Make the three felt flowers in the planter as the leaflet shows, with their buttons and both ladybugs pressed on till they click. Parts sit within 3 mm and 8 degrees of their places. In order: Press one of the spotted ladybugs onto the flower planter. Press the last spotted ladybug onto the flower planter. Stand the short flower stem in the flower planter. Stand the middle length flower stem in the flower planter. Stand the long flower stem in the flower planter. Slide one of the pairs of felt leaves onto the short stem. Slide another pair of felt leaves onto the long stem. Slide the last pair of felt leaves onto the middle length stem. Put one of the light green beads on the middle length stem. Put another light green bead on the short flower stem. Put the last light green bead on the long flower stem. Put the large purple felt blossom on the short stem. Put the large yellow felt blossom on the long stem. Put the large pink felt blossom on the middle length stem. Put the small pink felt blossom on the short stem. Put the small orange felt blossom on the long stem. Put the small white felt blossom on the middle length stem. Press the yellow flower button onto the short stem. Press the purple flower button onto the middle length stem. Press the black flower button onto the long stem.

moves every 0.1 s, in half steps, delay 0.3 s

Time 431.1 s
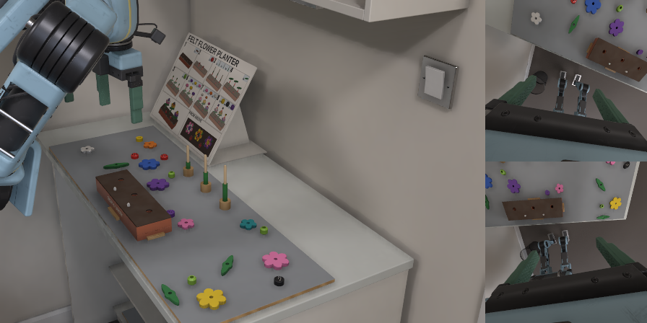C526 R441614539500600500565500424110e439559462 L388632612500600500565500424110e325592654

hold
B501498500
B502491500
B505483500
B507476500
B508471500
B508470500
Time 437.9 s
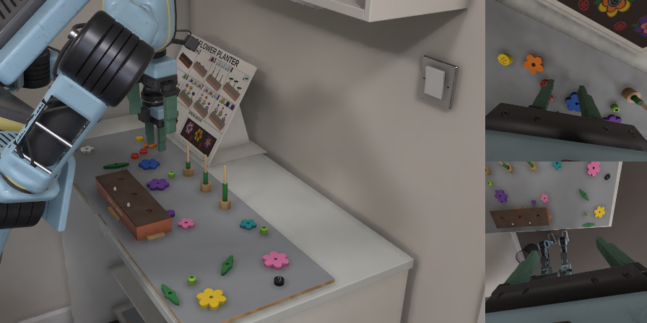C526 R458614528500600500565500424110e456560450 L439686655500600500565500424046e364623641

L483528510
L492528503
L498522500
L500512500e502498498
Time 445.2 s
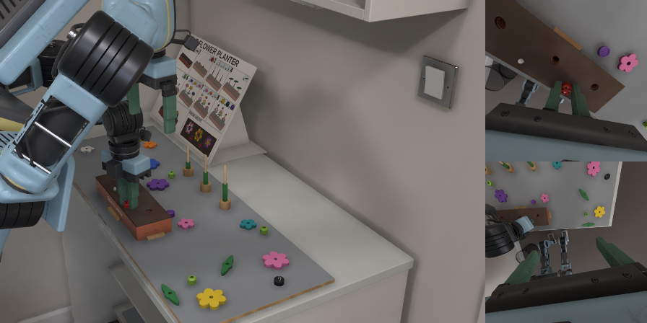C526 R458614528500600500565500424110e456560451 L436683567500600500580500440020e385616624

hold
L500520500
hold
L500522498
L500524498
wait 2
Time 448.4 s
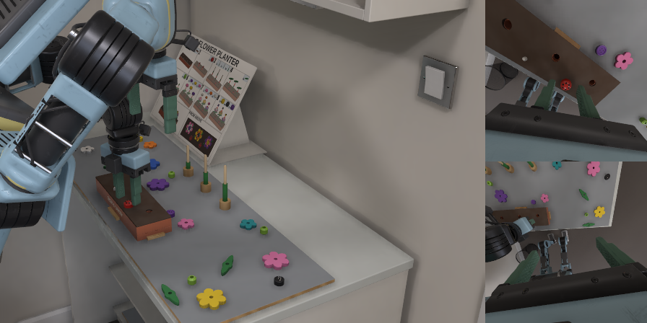C526 R458614528500600500565500424110e456560451 L436679567500600500580500440042e385614624

L500486500
L499474510500502500500
L496462528
L495466552500504500500
L492484576500508500500e454490540
L490498589500510500500
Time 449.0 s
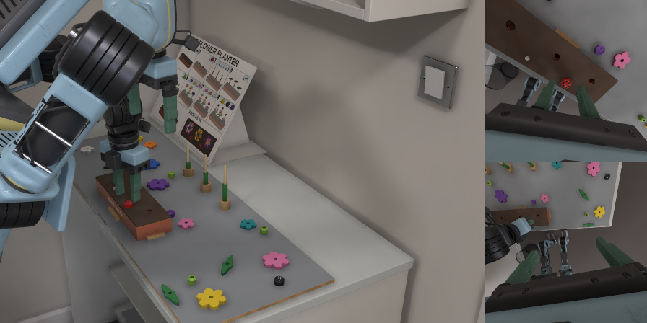C526 R458614528500600500565500424110e456560451 L436676568500600500579500439042e384612624

L489504591500510500500
L490504587500508500500
L490500589500508500500
L488500589500508500500
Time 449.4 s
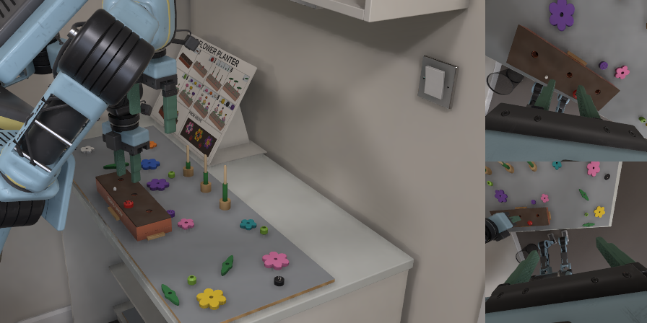C526 R458614528500600500565500424110e456559450 L434671582500600500576500435042e375610632

L487502591500510500500e454500526
L487502591500510500500
L488502589502508500500
L488502587502508500500
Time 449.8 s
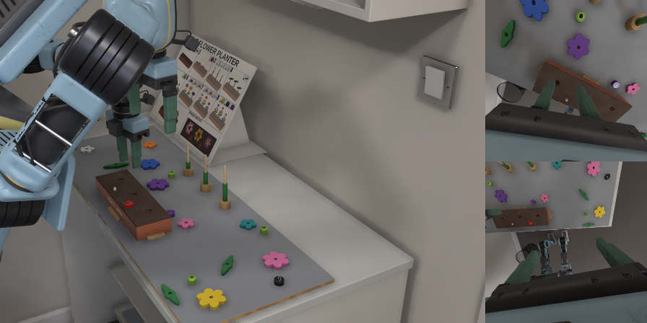C526 R458614528500600500565500424110e456559450 L431672602500600500572500430042e364613640

L486504587500508500500
L486504589500508500500
L485506591500510500500e472502510
Re500496500 L488510589502510500500
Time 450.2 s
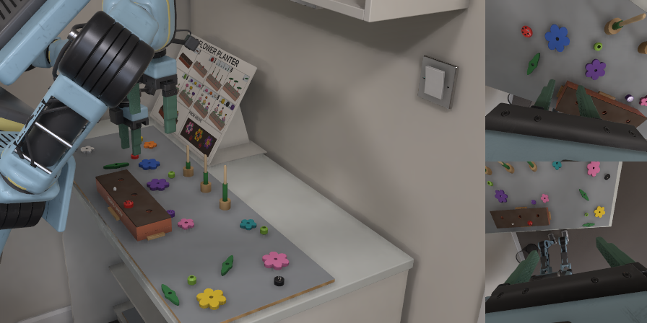C526 R458614528500600500565500424110e456560450 L429672621500600500567500426042e355614644

L490518585502508500500
L492534570500506500500
L494554546500504500500
L499550522
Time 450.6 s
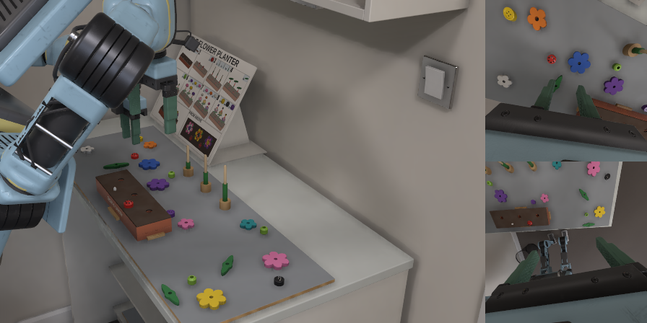C526 R458614528500600500565500424110e456560450 L426674641500600500561500421042e349615646

L501536506
L502518500
hold
L500502500
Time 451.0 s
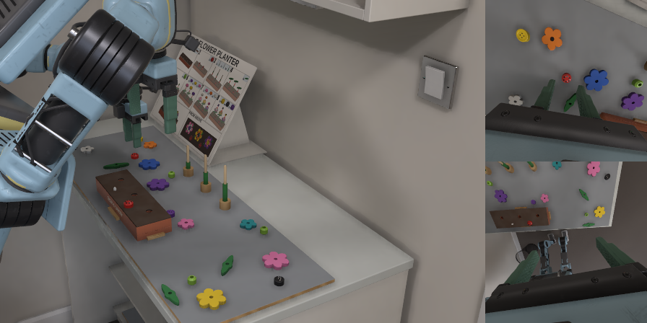C526 R458614528500600500565500424110e456559451 L424683652500600500559500419042e348620647

hold
hold
L500502498
L502508498
L502516498
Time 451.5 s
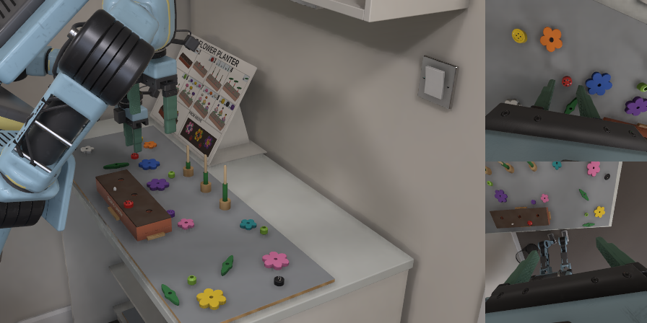C526 R458614528500600500565500424110e456559450 L425686652500600500559500419042e348621647

L502524498
L502526498
L502524498
L502518500
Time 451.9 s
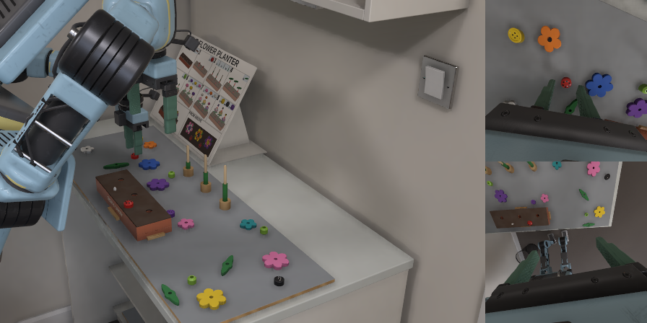C526 R458614528500600500565500424110e456559450 L425688651500600500559500419042e348622647

L502512502
L500506502
hold
hold
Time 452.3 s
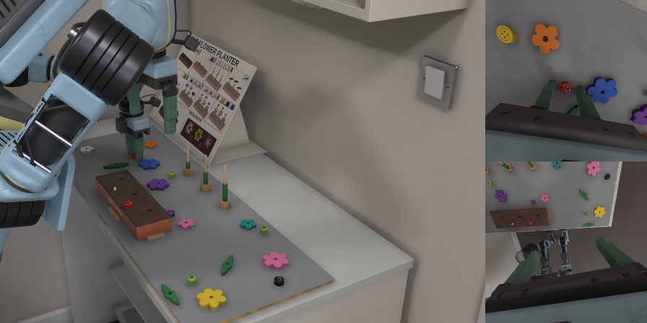C526 R458614528500600500565500424110e456559451 L425693651500600500559500419042e349624646

L500504500500500500460
L500504500500500500460
L500504500500502500462
hold
L500504502500500500500
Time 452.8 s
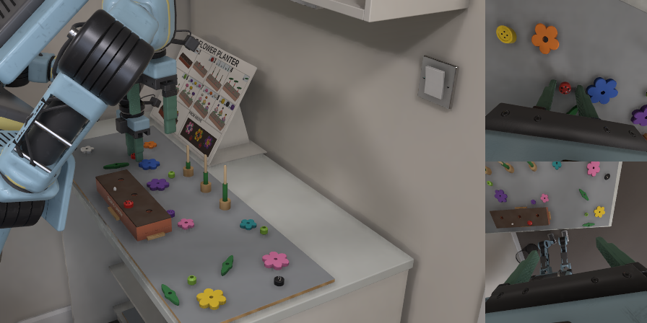C526 R458614527500600500565500424110e456559451 L426693651500600500559500419031e350625646

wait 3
L500496500
L500482502
L500458500
L501440496
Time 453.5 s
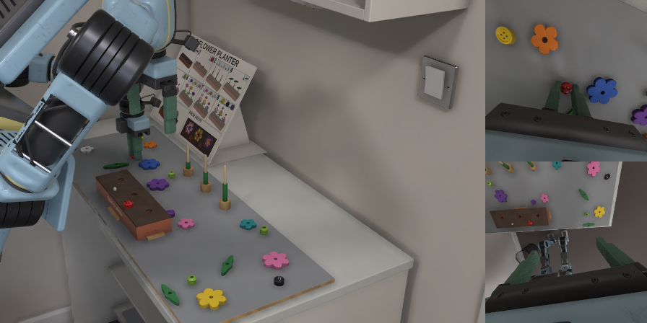C526 R458614527500600500565500424110e456559451 L426693651500600500558500419021e350625646

L500428486500498500500e498462500
L500426472500494500500
L501438450500490502500
L499456431500488502500
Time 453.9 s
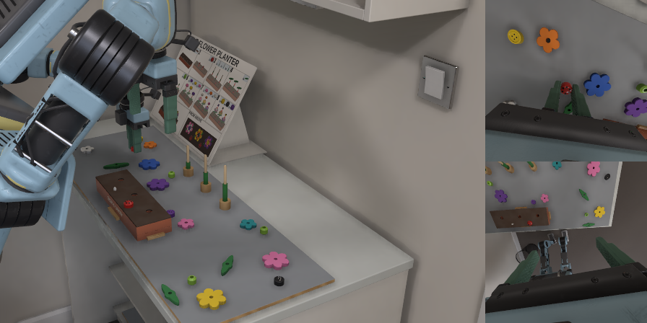C526 R458614528500600500565500424110e456559451 L426685651500600500558500419021e349621647

L499476419500486500500
L497492417498484500500e506486497
L498498415498484500500
L498498415500484500500
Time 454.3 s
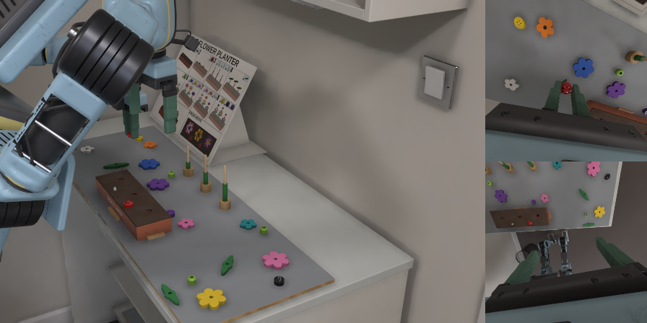C526 R458614528500600500565500424110e456559451 L426672641500600500564500423021e349615646

L498496413500486500500
L496496415498486500500
L498496415498484500500
L500496415500484500500e537488483
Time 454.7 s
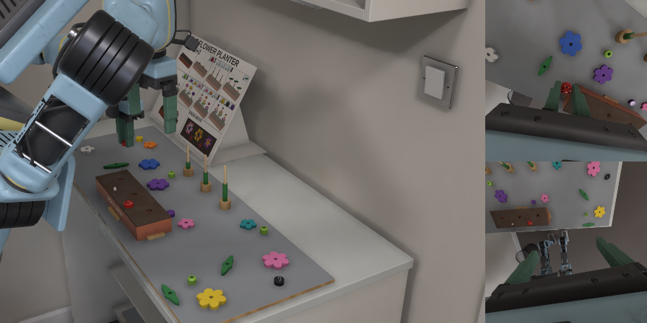C526 R458614528500600500565500424110e456560451 L425670622500600501573500431021e351612645

L500496411500484502500
L500498413498484500500
L498512425498488500500
L496522441500490500500e533502482
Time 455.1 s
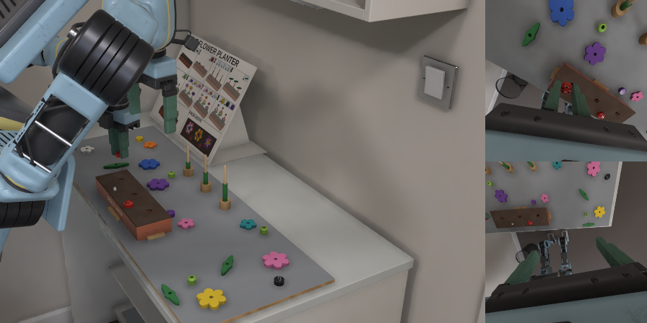C526 R458614528500600500565500424110e456559451 L425669604500600501580500440021e358610642

L499526465
L502520486
L500512498
hold
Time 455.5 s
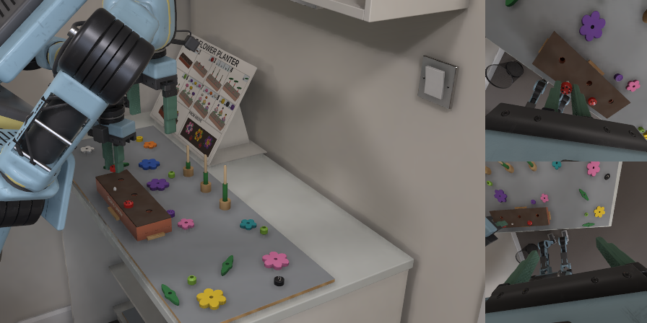C526 R458614528500600500565500424110e456559451 L424672588500600500586500448021e366610638

hold
hold
L500506500
L500510500
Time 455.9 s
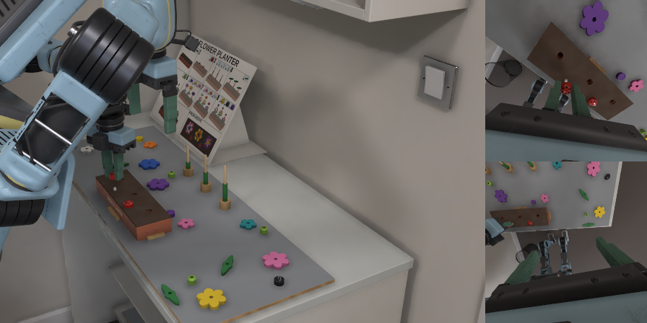C526 R458614528500600500565500424110e456559451 L424674586500600500586500449021e368611637

L500514498
L500518498
L500520500
L500518500
L500514500
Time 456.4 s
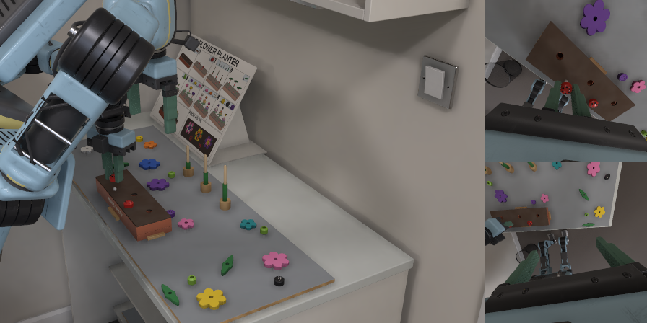C526 R458614528500600500565500424110e456559451 L424676586500600500586500449021e368612637

L500512502
L500508502
L500506502
L500506500
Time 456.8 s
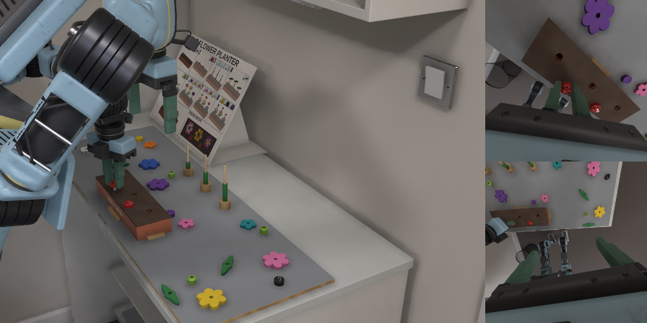C526 R458614528500600500565500424110e456559450 L424680586500600500586500449021e368614637

L500506500
L500506500
L500506500
L500506500
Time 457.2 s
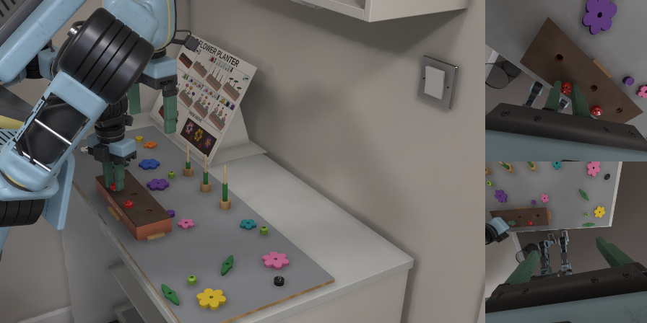C526 R458614528500600500565500424110e456559450 L424682586500600500586500449021e368615638

hold
L500504502
Le500494500
hold
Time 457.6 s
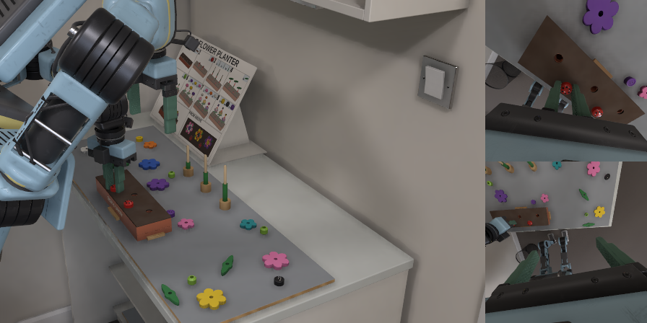C526 R458614528500600500565500424110e456559450 L424683586500600500586500449021e368616637

hold
L500506502
L500510502
L500512502
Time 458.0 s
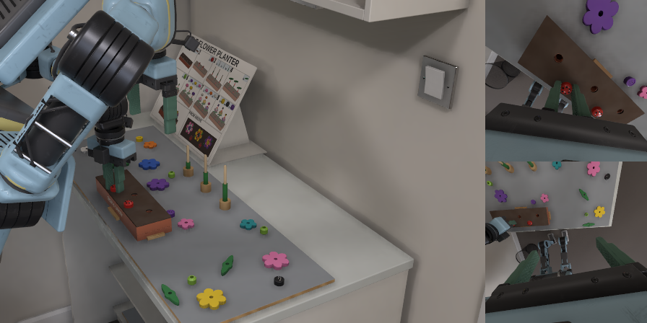C526 R458614527500600500565500424110e456560451 L424683586500600500586500449021e368615638

L500516502
L500518502
L500520502
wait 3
L500516502
L500510502
L500506502
L500502502
L500500502
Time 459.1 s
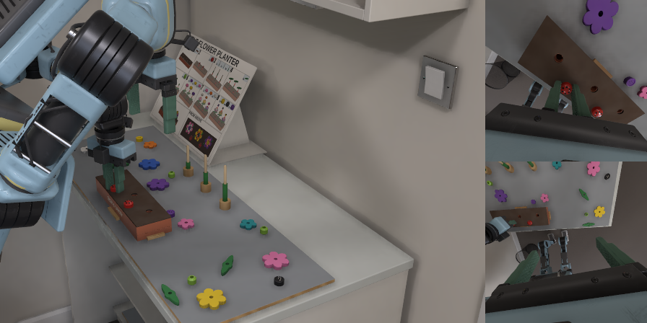C526 R458614527500600500565500424110e456560451 L424683586500600500586500449021e368615637

L500498500
hold
hold
L500498500500498500515
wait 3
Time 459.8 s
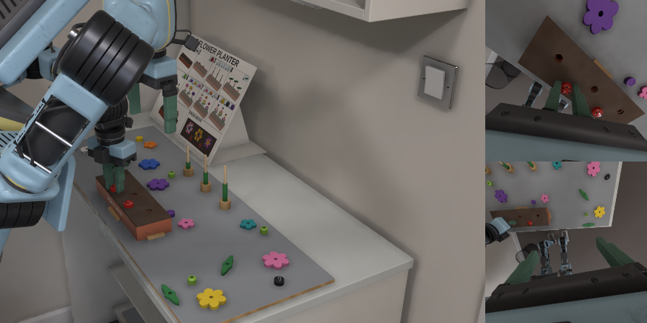C526 R458614528500600500565500424110e456560450 L424683586500600500586500449021e368615637

hold
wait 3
L500490500
L500476500
L504454503500502500500
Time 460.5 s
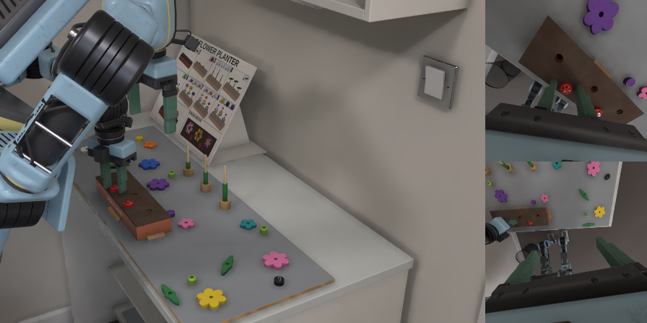C526 R458614528500600500565500424110e456560451 L424682586500600500586500450036e368615637

L509440509
L524438528500506500500
L542448544500510500500e501474494
L559466557500514500500
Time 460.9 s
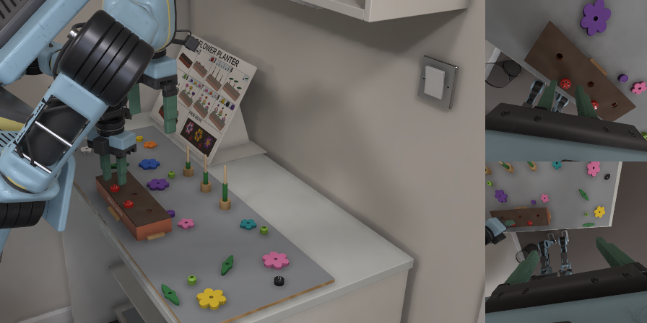C526 R458614528500600500565500424110e456560451 L425675586500600500586500449036e368613637

L566486562500516502500
L568494566500516500500
L565494568500514500500
L567494568500514498500e531502478
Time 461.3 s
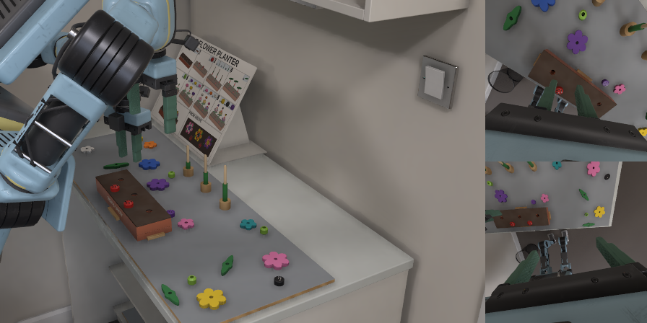C526 R458614528500600500565500424110e456560451 L435666596500600500581500442036e368608636

L568496566502516498500
L569496568502516498500
L569500568502516500500
L558510561502514500500
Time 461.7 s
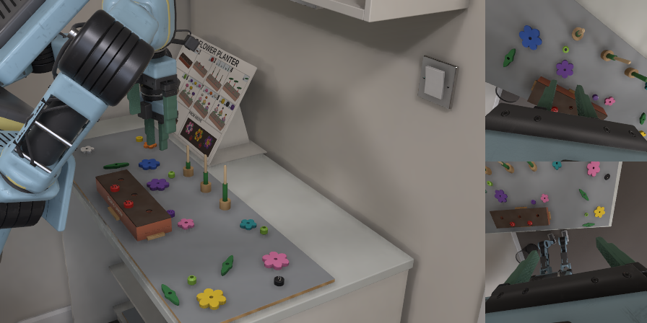C526 R458614528500600500565500424110e456560451 L449664611500600499574500433036e374610633

L544520544502510498500
L525526526500506498500
L509524509
L504514503
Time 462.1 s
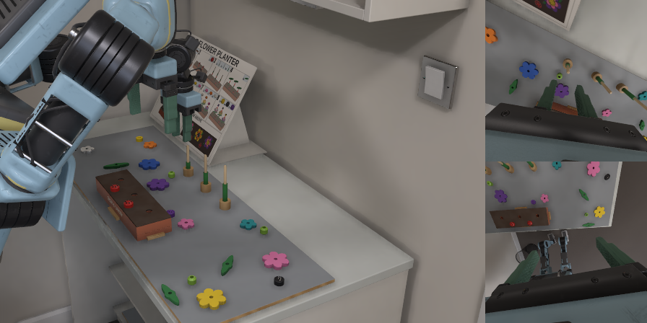C526 R458614528500600500565500424110e456560451 L462665624499600500567500425036e385613624

L502506500
hold
hold
L500506500
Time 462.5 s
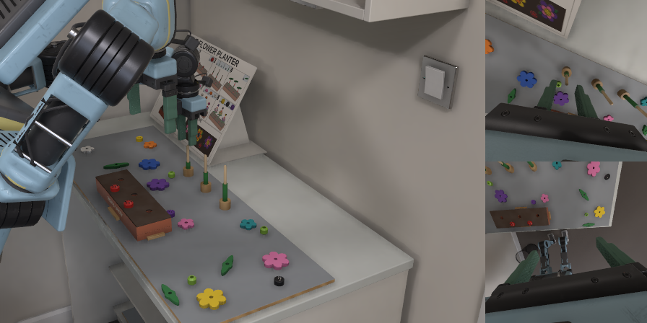C526 R458614528500600500565500424110e456560451 L465669627500600499565500424036e388616621

L500514500
L500528498
L500540500e500512502
L500544500
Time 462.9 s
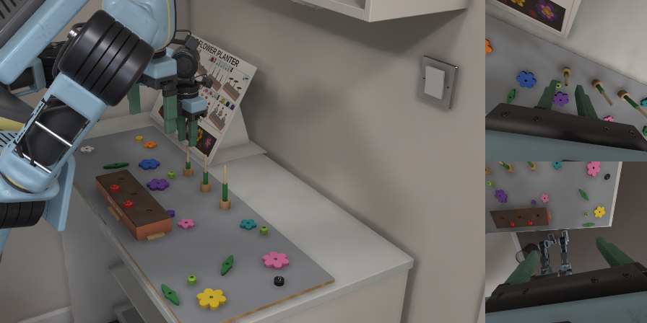C526 R458614528500600500565500424110e456560450 L465670627500600500565500424036e388616621

L500542498
L500544498
L500540500
L500530500
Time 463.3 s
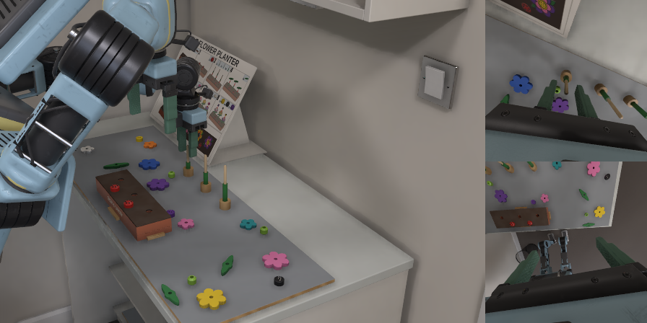C526 R458614528500600500565500424110e456560451 L465678626500600500565500424036e388619621

L500520500
hold
hold
hold
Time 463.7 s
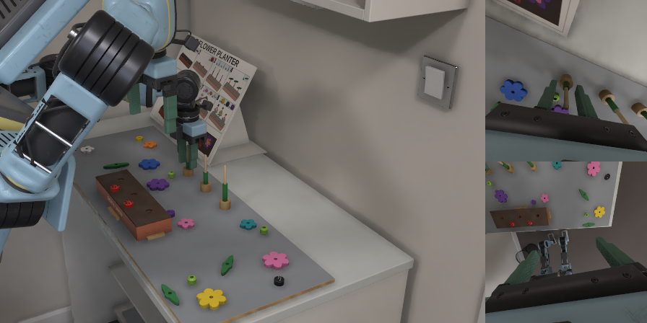C526 R458614528500600500565500424110e456560450 L465686626500600500565500424036e388624621

L500500500500500500464
hold
hold
hold
hold
